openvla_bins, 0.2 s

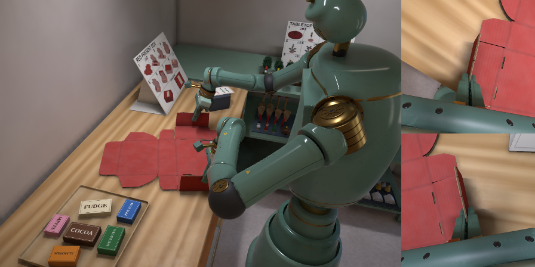R -27 -68 1402, -39 78 49, -10 -56 82, 2. L 16 152 1082, -37 78 50, -10 -57 81, 2. Base. Camera 1597, 5 -82 -56

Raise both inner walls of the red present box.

133 130 126 128 132 132 0 121 130 125 128 134 132 0 128 128 128
